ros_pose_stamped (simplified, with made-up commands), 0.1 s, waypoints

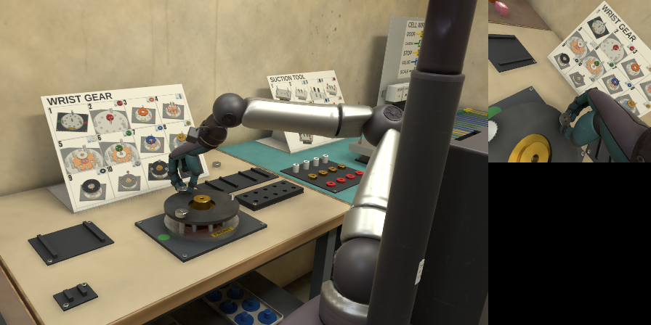R 537 52 925, 0 -1 -100, 95 31 0, 16, tips 17 30 124, 19 64 126, 5 57 124, -11 42 56, -22 42 51. Base. Camera -242 604 1338, 68 -65 -34, -68 -73 5
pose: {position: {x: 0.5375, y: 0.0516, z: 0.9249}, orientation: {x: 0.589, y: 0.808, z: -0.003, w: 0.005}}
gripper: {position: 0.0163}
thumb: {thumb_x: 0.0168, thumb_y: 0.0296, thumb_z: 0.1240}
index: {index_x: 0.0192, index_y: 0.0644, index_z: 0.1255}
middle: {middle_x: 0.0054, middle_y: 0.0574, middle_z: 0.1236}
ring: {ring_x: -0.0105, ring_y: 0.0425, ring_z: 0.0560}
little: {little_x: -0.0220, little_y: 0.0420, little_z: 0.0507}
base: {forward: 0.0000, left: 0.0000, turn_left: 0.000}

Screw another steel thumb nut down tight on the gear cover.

pose: {position: {x: 0.5367, y: 0.0533, z: 0.9255}, orientation: {x: 0.590, y: 0.807, z: -0.002, w: 0.001}}
gripper: {position: 0.0000}
thumb: {thumb_x: 0.0289, thumb_y: 0.0680, thumb_z: 0.1041}
index: {index_x: 0.0197, index_y: 0.0394, index_z: 0.1154}
middle: {middle_x: 0.0054, middle_y: 0.0516, middle_z: 0.1214}
ring: {ring_x: -0.0103, ring_y: 0.0424, ring_z: 0.0562}
little: {little_x: -0.0215, little_y: 0.0417, little_z: 0.0508}
base: {forward: 0.0000, left: -0.0002, turn_left: 0.000}
